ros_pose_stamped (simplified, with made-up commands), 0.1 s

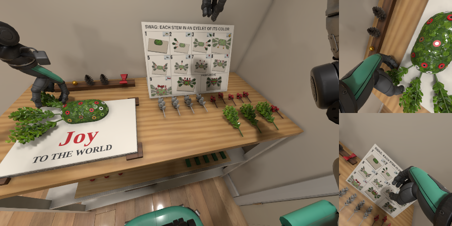R 600 -240 1121, 9 2 -100, 98 16 9, 22, tips 15 29 125, 21 65 125, 4 66 125, -12 66 122, -28 68 109. L 609 314 848, -37 36 -86, -79 36 49, 59, tips 15 -10 124, 23 -84 125, 6 -84 125, -10 -41 64, -21 -38 57. Base. Head -14 32. Camera 208 -22 1161, 64 -20 -74, -23 -97 7
right_pose: {position: {x: 0.6002, y: -0.2403, z: 1.1212}, orientation: {x: 0.646, y: 0.762, z: 0.034, w: 0.027}}
right_gripper: {position: 0.0218}
right_thumb: {thumb_x: 0.0147, thumb_y: 0.0286, thumb_z: 0.1247}
right_index: {index_x: 0.0210, index_y: 0.0651, index_z: 0.1251}
right_middle: {middle_x: 0.0040, middle_y: 0.0656, middle_z: 0.1250}
right_ring: {ring_x: -0.0125, ring_y: 0.0655, ring_z: 0.1218}
right_little: {little_x: -0.0278, little_y: 0.0682, little_z: 0.1094}
left_pose: {position: {x: 0.6092, y: 0.3141, z: 0.8482}, orientation: {x: 0.501, y: -0.823, z: -0.259, w: 0.068}}
left_gripper: {position: 0.0587}
left_thumb: {thumb_x: 0.0150, thumb_y: -0.0101, thumb_z: 0.1243}
left_index: {index_x: 0.0233, index_y: -0.0836, index_z: 0.1253}
left_middle: {middle_x: 0.0062, middle_y: -0.0840, middle_z: 0.1252}
left_ring: {ring_x: -0.0101, ring_y: -0.0406, ring_z: 0.0637}
left_little: {little_x: -0.0214, little_y: -0.0383, little_z: 0.0572}
base: {forward: 0.0000, left: 0.0000, turn_left: 0.000}
head: {pan: -0.243, tilt: 0.560}

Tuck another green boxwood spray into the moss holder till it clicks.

right_pose: {position: {x: 0.6002, y: -0.2404, z: 1.1213}, orientation: {x: 0.646, y: 0.762, z: 0.034, w: 0.027}}
right_thumb: {thumb_x: 0.0145, thumb_y: 0.0285, thumb_z: 0.1247}
right_index: {index_x: 0.0210, index_y: 0.0647, index_z: 0.1257}
right_middle: {middle_x: 0.0041, middle_y: 0.0657, middle_z: 0.1250}
right_little: {little_x: -0.0276, little_y: 0.0684, little_z: 0.1094}
left_pose: {position: {x: 0.6130, y: 0.3113, z: 0.8517}, orientation: {x: 0.501, y: -0.823, z: -0.259, w: 0.068}}
left_gripper: {position: 0.0647}
left_thumb: {thumb_x: 0.0150, thumb_y: -0.0066, thumb_z: 0.1244}
left_index: {index_x: 0.0232, index_y: -0.0860, index_z: 0.1252}
left_middle: {middle_x: 0.0062, middle_y: -0.0868, middle_z: 0.1251}
left_ring: {ring_x: -0.0102, ring_y: -0.0398, ring_z: 0.0654}
left_little: {little_x: -0.0204, little_y: -0.0383, little_z: 0.0592}
base: {forward: -0.0001, left: 0.0000, turn_left: 0.000}
